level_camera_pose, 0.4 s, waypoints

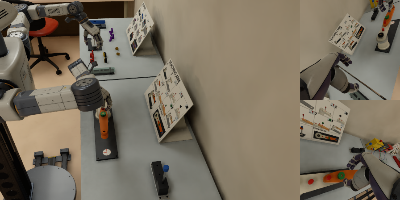R -182 898 980, 0 100 0, 91 0 -42, 36, tips 15 21 124, 24 72 125, 7 72 126, -10 40 66, -21 39 60. L -292 814 1418, 0 100 0, -91 0 40, 65, tips 15 -7 125, 24 -87 126, 7 -87 126, -10 -41 66, -22 -39 60. Base. Camera 1119, 4 65 76, 100 -6 0
R455724495500600500591500458036t500500500i500500500m500500500r500500500l500500500 L427703605500600500409500540065t500500500i500500500m500500500r500500500l500500500 B500500500

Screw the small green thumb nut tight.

R454734495500600500600500504036t500499500r500501499 Lm500499500
